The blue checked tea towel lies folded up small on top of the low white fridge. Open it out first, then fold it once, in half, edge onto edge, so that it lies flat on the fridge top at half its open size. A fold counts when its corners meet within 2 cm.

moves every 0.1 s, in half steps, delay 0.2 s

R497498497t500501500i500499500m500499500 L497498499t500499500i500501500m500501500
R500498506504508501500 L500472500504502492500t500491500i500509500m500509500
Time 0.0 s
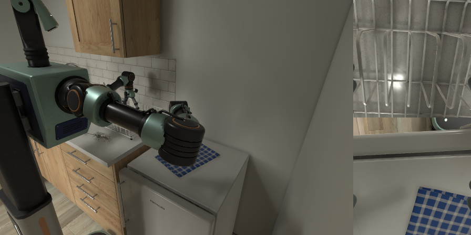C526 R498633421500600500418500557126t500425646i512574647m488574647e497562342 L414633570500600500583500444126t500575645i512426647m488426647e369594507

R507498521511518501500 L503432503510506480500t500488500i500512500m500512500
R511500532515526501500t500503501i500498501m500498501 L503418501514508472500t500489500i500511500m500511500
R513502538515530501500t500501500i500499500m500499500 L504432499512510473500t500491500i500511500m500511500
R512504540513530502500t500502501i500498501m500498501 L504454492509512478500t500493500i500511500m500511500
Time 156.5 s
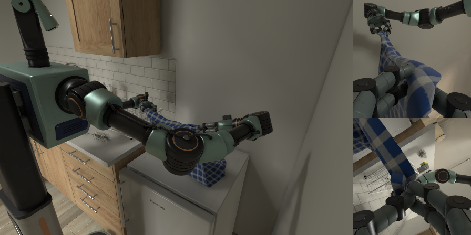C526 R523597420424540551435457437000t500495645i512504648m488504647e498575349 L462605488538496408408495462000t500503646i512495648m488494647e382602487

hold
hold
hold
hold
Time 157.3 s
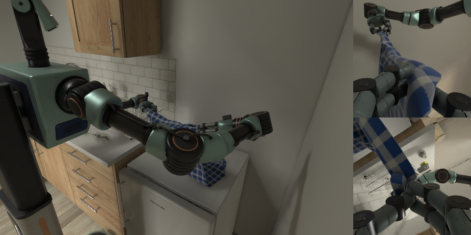C526 R523597420424540551435457437000t500495645i512504648m488504647e498575349 L462605488538496408408495462000t500503646i512495648m488494647e382602487

hold
hold
hold
hold
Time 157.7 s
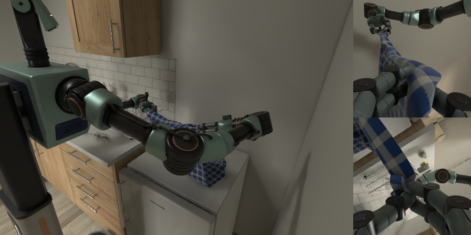C526 R523597420424540551435457437000t500495645i512504648m488504647e498575349 L462605488538496408408495462000t500503646i512495648m488494647e382602487

hold
hold
hold
hold
hold
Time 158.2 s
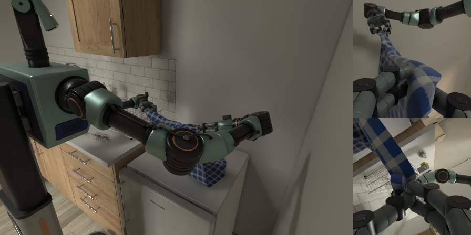C526 R523597420424540551435457437000t500495645i512504648m488504647e498575349 L462605488538496408408495462000t500503646i512495648m488494647e382602487

hold
hold
hold
hold
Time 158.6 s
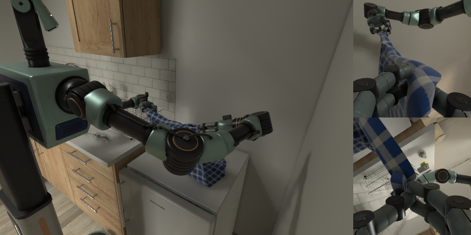C526 R523597420424540551435457437000t500495645i512504648m488504647e498575349 L462605488538496408408495462000t500503646i512495648m488494647e382602487

hold
hold
hold
hold
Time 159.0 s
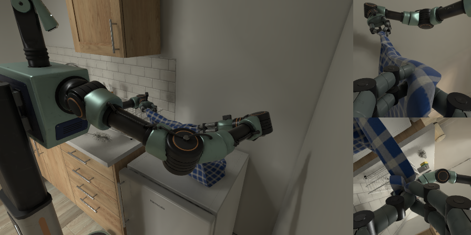C526 R523597420424540551435457437000t500495645i512504648m488504647e498575349 L462605488538496408408495462000t500503646i512495648m488494647e382602487

hold
hold
hold
hold
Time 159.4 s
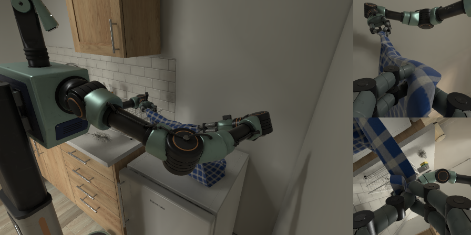C526 R523597420424540551435457437000t500495645i512504648m488504647e498575349 L462605488538496408408495462000t500503646i512495648m488494647e382602487

hold
hold
hold
hold
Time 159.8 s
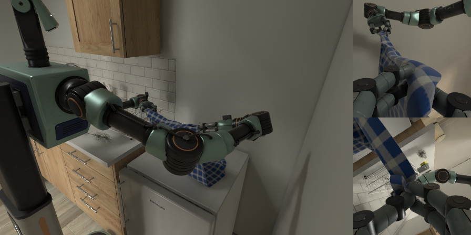C526 R523597420424540551435457437000t500495645i512504648m488504647e498575349 L462605488538496408408495462000t500503646i512495648m488494647e382602487

hold
hold
hold
hold
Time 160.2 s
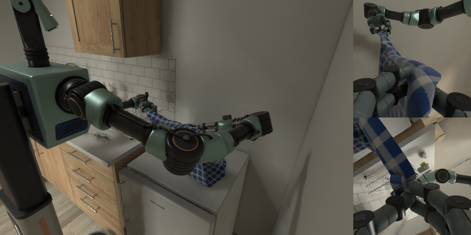C526 R523597420424540551435457437000t500495645i512504648m488504647e498575349 L462605488538496408408495462000t500503646i512495648m488494647e382602487

hold
hold
hold
hold
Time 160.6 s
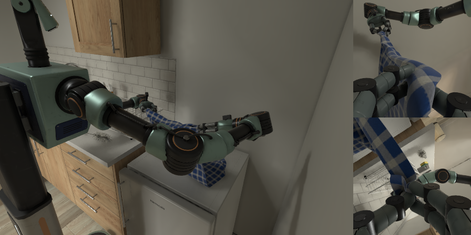C526 R523597420424540551435457437000t500495645i512504648m488504647e498575349 L462605488538496408408495462000t500503646i512495648m488494647e382602487

hold
hold
hold
hold
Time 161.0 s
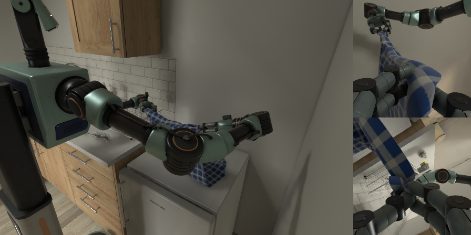C526 R523597420424540551435457437000t500495645i512504648m488504647e498575349 L462605488538496408408495462000t500503646i512495648m488494647e382602487

hold
hold
hold
hold
